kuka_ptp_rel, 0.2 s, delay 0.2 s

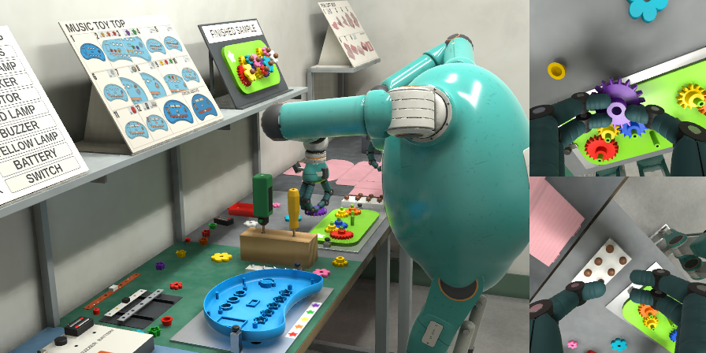R joints 79 103 -91 135 86 -64 -90, 285 -360 123, 0 0 -100, -77 64 0, 25, tips 0 -22 130, 12 21 131, -12 21 131. L joints 91 20 -87 91 -96 76 -20, 378 -65 64, 0 0 -100, -34 -94 0, 13, tips 0 16 129, 12 -15 131, -12 -13 130. Torso joints 484. Base. Camera -389 1736 677, 45 -86 -25, -89 -45 -3

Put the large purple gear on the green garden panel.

R: PTP_REL {A1 0.01, A2 -0.05, A3 0.01, A4 -0.03, A5 0.01, A6 -0.03, A7 0.02}
R: GRIP(25.2)
L: PTP_REL {A1 0.83, A2 -5.14, A3 -0.06, A4 -1.02, A5 -0.49, A6 0.37, A7 2.32}
L: GRIP(0.0)
